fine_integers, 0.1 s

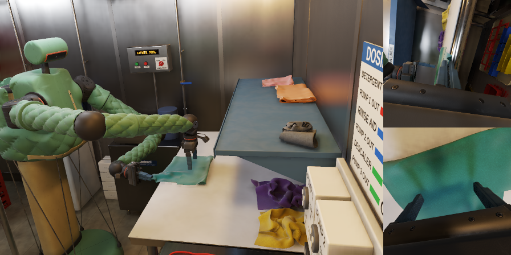R 838 4 942, 0 0 -100, 9 -100 0, 110. L 658 -128 906, 98 -19 -5, -5 0 -100, 2. Base. Camera 1308 -1341 1646, -30 89 -34, 95 30 -8
83802,352,94213,31379,1371,11,10951,65793,-12838,90648,-11480,13873,-13262,191,0,0,0

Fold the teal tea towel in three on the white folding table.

83745,431,93956,31379,1369,12,10951,65781,-12835,90654,-11493,13888,-13254,0,1,-2,-3
